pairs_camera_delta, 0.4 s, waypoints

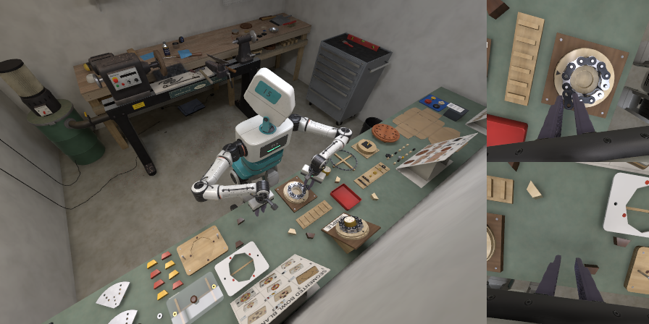R 91 279 1156, 1 61 79, -84 44 -33, 30. L 403 156 1310, 1 62 79, -83 -44 35, 20. Base. Camera 2095, -1 -61 -79

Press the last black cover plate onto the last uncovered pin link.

R: position x=+0 y=+0 z=+0 | L: position x=-42 y=-25 z=+17 rotation rx=+0.4 ry=+13.9 rz=+18.1 grip=-20 | base forward=+0 left=+0 turn_left=+0.0
